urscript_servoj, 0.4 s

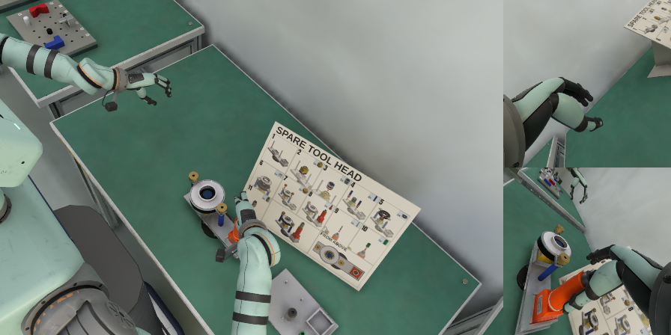R joints 20 42 -23 117 79 -64 2, 432 -124 162, 18 26 -95, 53 79 31, 81, tips 12 -10 103, 20 89 104, 5 90 105. L joints 27 84 -43 123 22 -33 86, 477 289 212, 40 -20 -89, -88 19 -44, 34, tips 13 -16 105, 20 -62 106, 5 -62 105. Torso joints 319. Base. Camera 88 -429 1080, 42 36 -83, 75 -65 10
servoj([0.3496, 0.7400, -0.4071, 2.0507, 1.3713, -1.1148, 0.0387]) # right
rq_move(0) # right
set_thumb([0.012, -0.010, 0.103]) # right
set_index([0.020, 0.089, 0.104]) # right
set_middle([0.005, 0.090, 0.105]) # right
servoj([0.4650, 1.4722, -0.7543, 2.1524, 0.3891, -0.5834, 1.5089]) # left
rq_move(147) # left
set_thumb([0.013, -0.016, 0.105]) # left
set_index([0.020, -0.062, 0.106]) # left
set_middle([0.005, -0.062, 0.105]) # left
set_torso([0.319])
set_base([0.000, 0.000, 0.0000])

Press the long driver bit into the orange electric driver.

servoj([0.3370, 0.7275, -0.4148, 2.0280, 1.3616, -1.0959, 0.0048]) # right
set_thumb([0.013, -0.010, 0.104]) # right
servoj([0.4725, 1.4694, -0.7593, 2.1481, 0.3954, -0.5836, 1.5041]) # left
rq_move(149) # left
set_base([0.000, 0.000, 0.0001])
